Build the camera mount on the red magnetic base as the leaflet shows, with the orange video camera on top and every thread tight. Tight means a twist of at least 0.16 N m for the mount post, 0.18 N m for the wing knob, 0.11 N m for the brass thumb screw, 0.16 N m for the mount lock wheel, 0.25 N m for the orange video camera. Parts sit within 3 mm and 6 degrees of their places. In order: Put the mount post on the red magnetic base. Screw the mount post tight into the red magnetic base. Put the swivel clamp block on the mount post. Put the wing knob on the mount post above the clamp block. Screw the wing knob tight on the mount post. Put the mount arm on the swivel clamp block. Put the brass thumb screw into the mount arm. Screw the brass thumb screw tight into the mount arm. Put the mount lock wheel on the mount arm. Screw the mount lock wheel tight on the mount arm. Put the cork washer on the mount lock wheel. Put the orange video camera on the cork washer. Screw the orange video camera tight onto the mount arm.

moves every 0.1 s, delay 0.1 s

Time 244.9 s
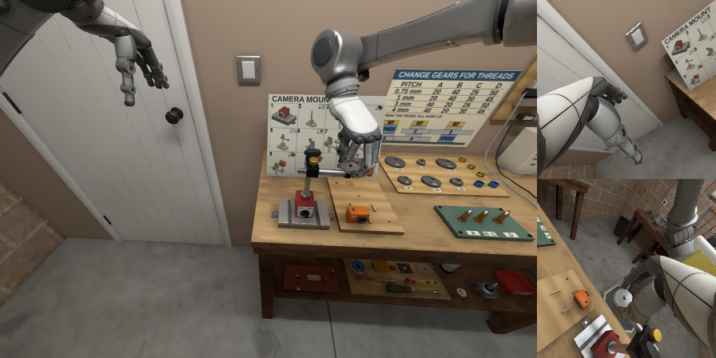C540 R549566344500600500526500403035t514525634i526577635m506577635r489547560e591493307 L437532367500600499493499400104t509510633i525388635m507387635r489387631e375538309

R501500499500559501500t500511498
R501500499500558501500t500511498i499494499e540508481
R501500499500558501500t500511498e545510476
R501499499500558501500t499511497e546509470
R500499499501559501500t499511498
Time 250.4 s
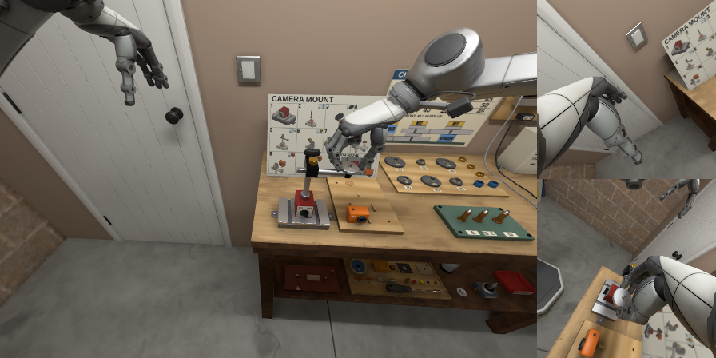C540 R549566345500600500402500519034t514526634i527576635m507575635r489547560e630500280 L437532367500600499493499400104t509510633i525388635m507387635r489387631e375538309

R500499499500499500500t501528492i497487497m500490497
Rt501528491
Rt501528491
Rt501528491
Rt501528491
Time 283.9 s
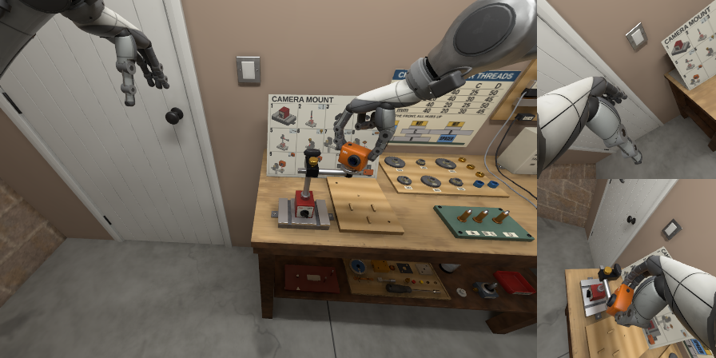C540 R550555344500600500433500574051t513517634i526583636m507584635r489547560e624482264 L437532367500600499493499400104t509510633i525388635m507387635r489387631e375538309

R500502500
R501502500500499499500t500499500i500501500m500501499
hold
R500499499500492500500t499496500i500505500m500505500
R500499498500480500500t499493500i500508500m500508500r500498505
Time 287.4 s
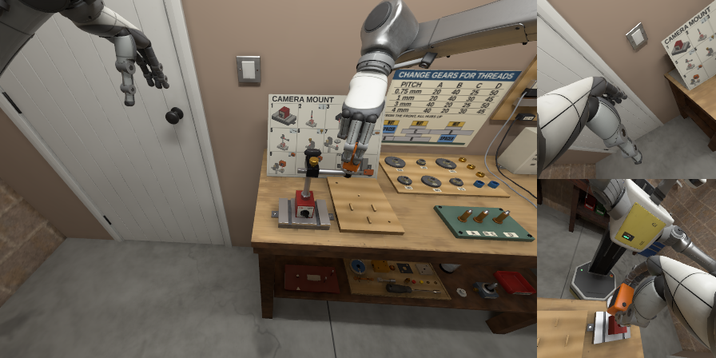C540 R549557344501600500441501419052t513517634i526584635m507585635r489545562e608493297 L437532367500600499493499400104t509510633i525388635m507387635r489387631e375538309

R501499499501557501500t500510499i500496500
R501499498501557501500t501513498i500495500m500494499e535503461
R501499498501557501500t501515498i499494500m500493499e531503462
R501499498502556501500t501515498r500500499e523500466
R500499498502554501500t500507499i500497500m500496500
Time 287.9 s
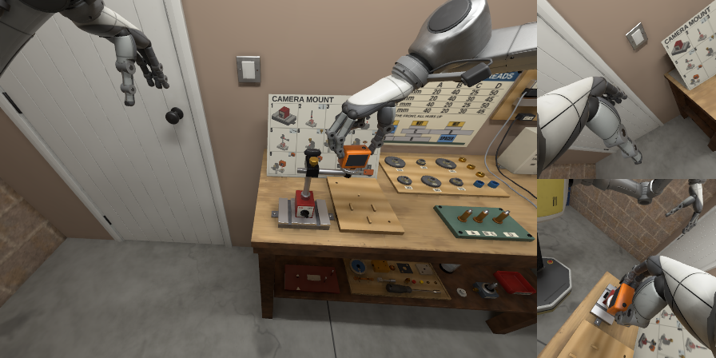C540 R549557344501600499401501511051t513517634i526584635m507585635r489547561e626494278 L437532367500600499493499400104t509510633i525388635m507387635r489387631e375538309

R500499498501549501500t500499500i501500500m500499500r500500501
R499498498501536500500m500501500r500500501
Rt500499500i500501500
R500499500m500501500
R501500500t500499500i499502500m500501500
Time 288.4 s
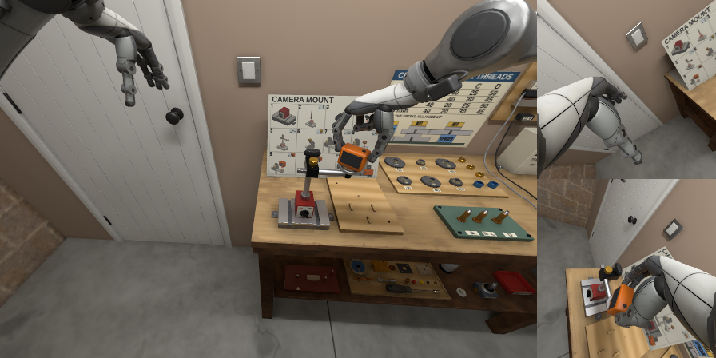C540 R550557345500600500432500574055t513514634i526585635m507586635r489547561e625483266 L437532367500600499493499400104t509510633i525388635m507387635r489387631e375538309

R501500499500493500500t499495500i500505500m500505500
R500499498500481500500t499492500i500508500m500507500r500498504
R501500499500468500500t499495500r500497507
R501500500500456500500r500498507
R501500500500449500500r500499505
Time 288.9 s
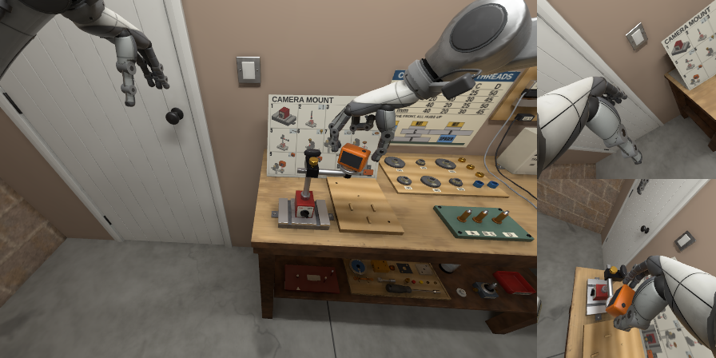C540 R549557345501600500416501554069t512508634i526592635m507593635r489544565e629491270 L437532367500600499493500400104t509510633i525388635m507387635r489387631e375538309

R500499499500446501500r500500503
R499499499499445501500r500500502
R499499499499445500500e471511545
R499500499499446500500
R499500499499446499500
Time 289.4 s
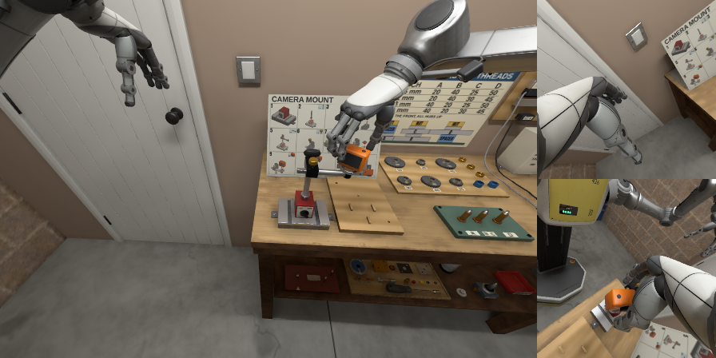C540 R549557344500600501408500460069t512508634i526593635m507594635r489544571e623502290 L437532367500600499493499400104t509510633i525388635m507387635r489387631e375538309

R499500499500446499500
R499500499500446499500e459502532
R500500499500446498500
R499499499500446498500e460490518
R499499499500446498500e457473507
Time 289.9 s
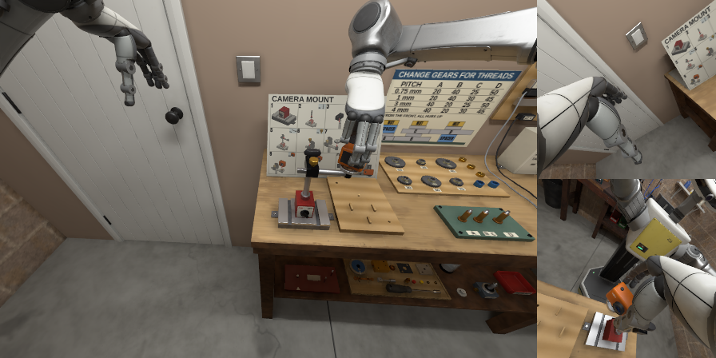C540 R550557344499600501484500401069t512508634i526593635m507594635r489544571e606504306 L437532367500600499493499400104t509510633i525388635m507387635r489387631e375538309

R499498498500446498500e455459496
R500497498500451498500t500502500i500496500m500497500e462462490
R501497498501459498500t501506500i500495500m500493500e472470488
R502499499501473499500t501509500i500495500m500494500
R502499499500487499500t501504500i500495500m500495500
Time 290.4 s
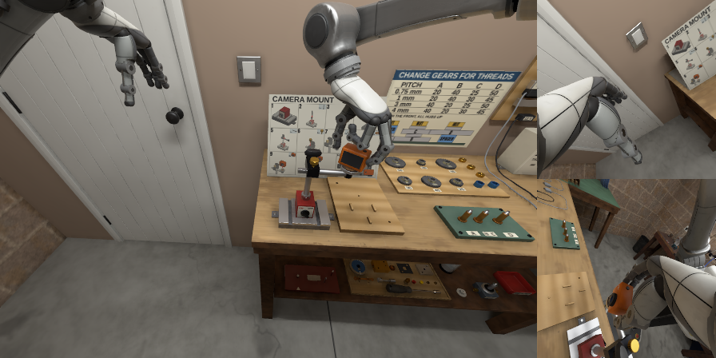C540 R550557344499600500568500427064t512510634i526590635m507591635r489544571e588487304 L437532367500600499493499400104t509510633i525388635m507387635r489387631e376538309

Rt501503500i500495500m500501500
Rt501503500
Rt500506499m500496499
Rt501517497i499492499m500490498r500500497
R501499499501510500500t502527494i498486498m499485497e497501502
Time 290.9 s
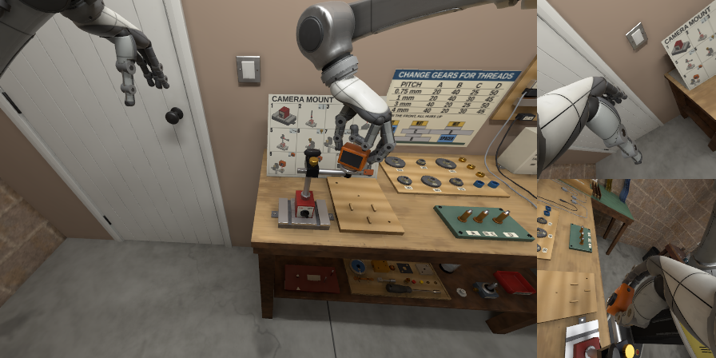C540 R550557344500600499576499435054t513517634i526586635m507588635r489544571e587486303 L437532367500600499493499400104t509510633i525388635m507387635r489387631e375538309

R501500499501528500500t502527494i498485498r500500497
R501500499500544500500t502526495i499484498m499485497r500500497
R502500499500553501500t501522496i499485498m500487498r500500497e514510503
R502500499500557501500t501519496i499488498m500489498r500500497
R501500498501558501500t500515498i499491499m500491499r500501497
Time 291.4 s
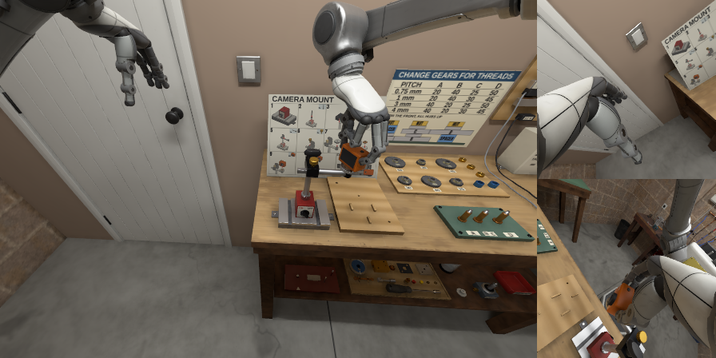C540 R550557344501600500528500404050t513519634i526585635m507585635r489544566e590488304 L437532367500600499493499400104t509510633i525388635m507387635r489387631e375538309

R502500498501559501500t500512498i499493499m500493499r500501497e543515488
R502500499501559501500t500510499i499494500m500494500r500501497e551519483
R502500499500558501500t500509499i499495500m499495500r500501498e550516476
R501500498501558501500t500509499m499496500
R501500498501559501500t500509499r500501499e542504462
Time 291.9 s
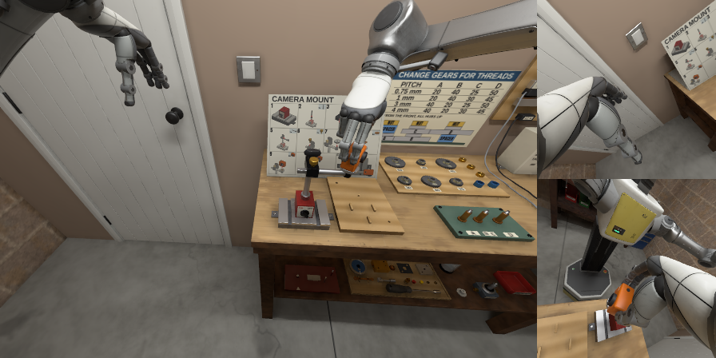C540 R549557344501600500429501430052t513517634i526585636m507585635r489545561e611493295 L437532367500600499493499400104t509510633i525388635m507387635r489387631e375538309

R501500498501559501500t500509499i500496499m500496499e538504460
R501500498502558501500t500509499e532502461
R501500498502558500500t500510499e522495463
R500499498502555501500t500505500i500498500m500498500e510487468
R500499498502550501500t500499500i500500501m500499500
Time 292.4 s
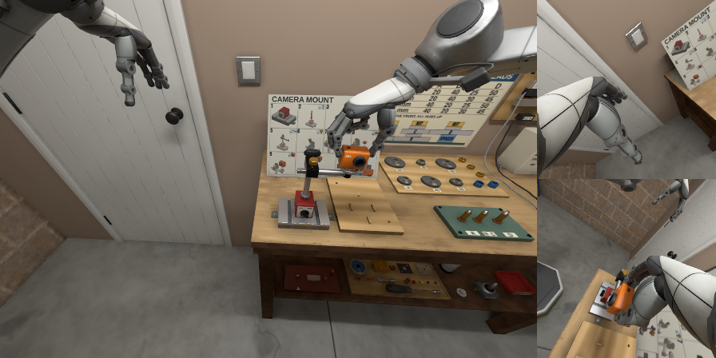C540 R550557345501600499405501530052t513517634i526585635m507586635r489546560e628493274 L437532367500600499493499400104t509510633i525388635m507387635r489387631e375538309

R500499498501536500500m499500500e486473482
R499499498501517500500t500499500i499500500m500501500
Rt500499500i499501500
R501499499501499499500t500499500m500501500
R501499499501492499500t499495500i500505500m500505500r500500501
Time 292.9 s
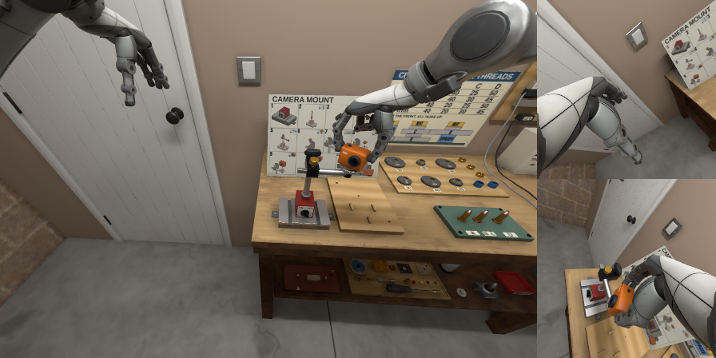C540 R550557345499600500433500574055t513514634i526585636m507587635r489546560e625484266 L437532367500600499493499400104t509510633i525388635m507387635r489387631e375538309

R500499498500481499500t499493500i500508500m500507500r500498505
R501500499500468500500r500497507
R501500500500456500500t500498500r500498507
R501500500499449501500r500500505
R500500499499446501500r500500504
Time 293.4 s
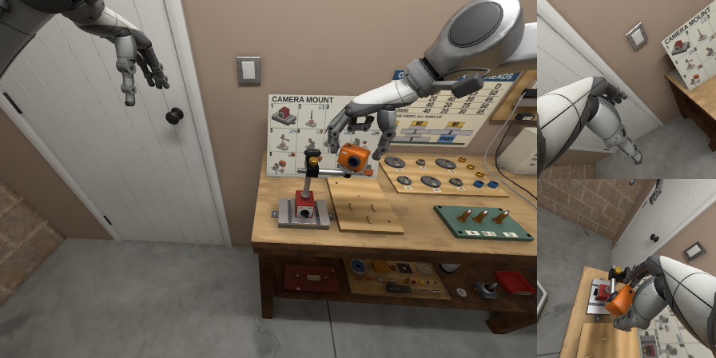C540 R550557345501600500408501538069t512508634i525594636m507594635r489543567e630495273 L437532367500600499493500400104t509510633i525388635m507387635r489387631e375538309

R499500499500446501500e480515543
R499500499500446500500
R499499499499446499500
R499500499499446499500e462507541
R499500499499446499500e458501536
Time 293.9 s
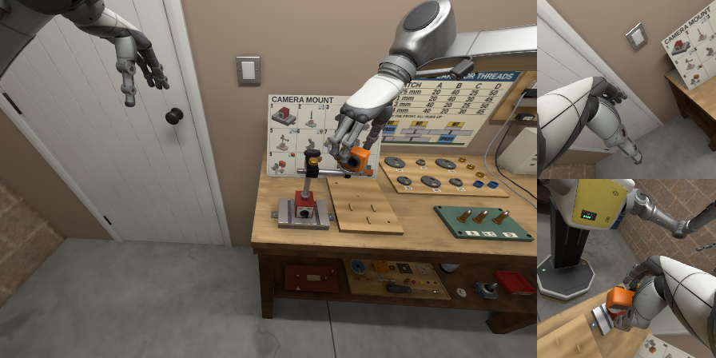C540 R550557344500600501417500444069t512508634i525594636m507594635r489543571e621503294 L437532367500600499493499400104t509510633i525388635m507387635r489387631e375538309

R499499499499446499500
R499498499500446499500
R499499499500446498500e462494520
R499499499500446498500e458476508
R499499498500446498500e456462497
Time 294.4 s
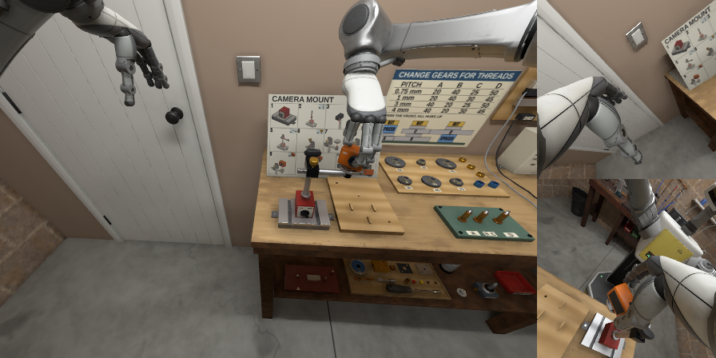C540 R550557344499600500502500400069t512508634i525594636m507594635r489543571e602502308 L437532367500600499493499400104t509510633i525388635m507387635r489387631e375538309

R499498498501451498500t500502500i500498500m500496500e463463491
R500498498501460498500t501505500i500495500m500493500e472470489
R502499499500473499500t501508500i500491500m500494500
R502499499500487499500t501508500i500496500m500495500e491493497
Rt501503500i500496500m500495500
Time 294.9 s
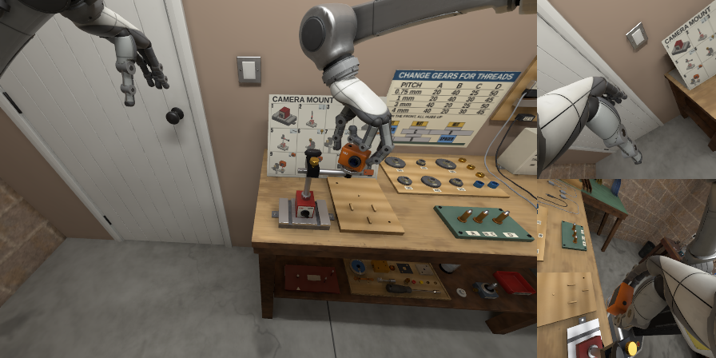C540 R550557344500600500573500431059t512513634i525589636m507588635r489543571e588487304 L437532367500600499493499400104t509510633i525388635m507387635r489387631e376538309

Rt500503500i500500499
Rt500509499i500494499m500495499r500500499
R501499499500510500500t501522496i499489499m500490498r500500497
R501500499500528500500t502529493i499485498m499486496
R502500499500544500500t502525494i499488498m499487496r500500497e508510505
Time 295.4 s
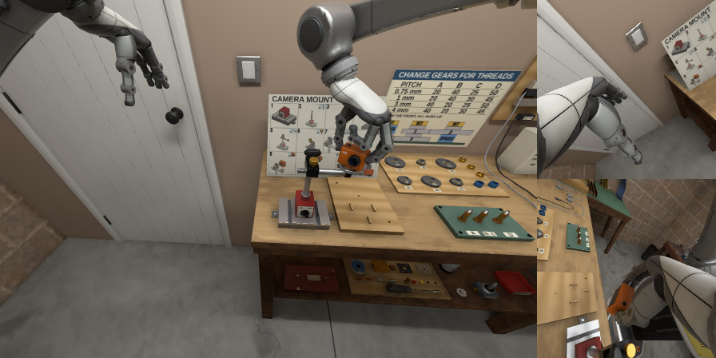C540 R550557344500600500571500429051t513518634i526585635m507586635r489543570e587486304 L437532367500600499493499400104t509510633i525388635m507387635r489387631e375538309

R502500499500553501500t501522495i499487498m499487497r500500497
R502500498501557501500t501518497i499489499m500489498r500500497e521506496
R501499498501558501500t501515497i499491499m500491498r500500497e531509492
R501499499501558501500t500513498i499492499m500492498r500501497e542515489
R502500499500558501500t500511499i500494500m499493499r500501497e547515482
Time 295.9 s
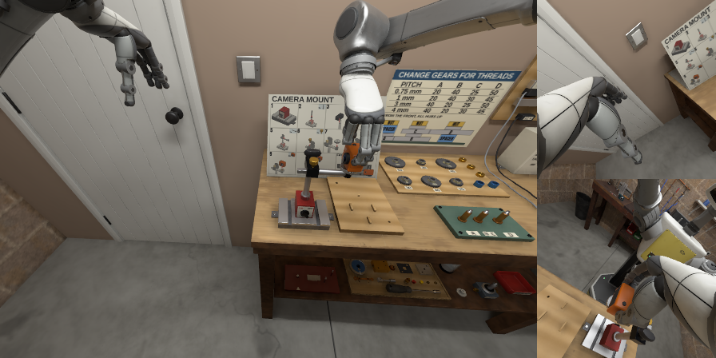C540 R549557344501600500484500401051t513518634i526585635m507585635r489543565e596490302 L437532367500600499493499400104t509510633i525388635m507387635r489387631e375538309

R502500499500558501500t500510499i500495500m499494499r500501497e548513475
R501499498501558501500t500510499r500501498
R501499498502558501500t501512499e543505462
R501499498502558501500t501512499r500502499
R501499498501559501500t501513498e532502460
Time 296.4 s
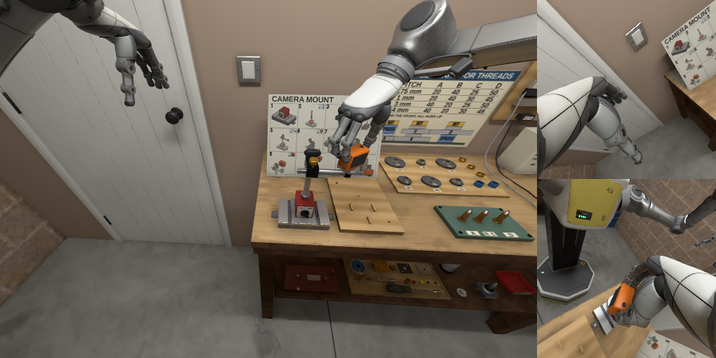C540 R549557344502600499406501466052t513516634i526584635m507585635r489545561e620494287 L437532367500600499493499400104t509510633i525388635m507387635r489387631e375538309

R501500498501558501500t501512498e523498464
R500499498502555501500t500506500i500497500m500497500
R499499498502550500500t500499500i500499500m500499500r500499500
R499499498501537500500i500501500m500501500
hold
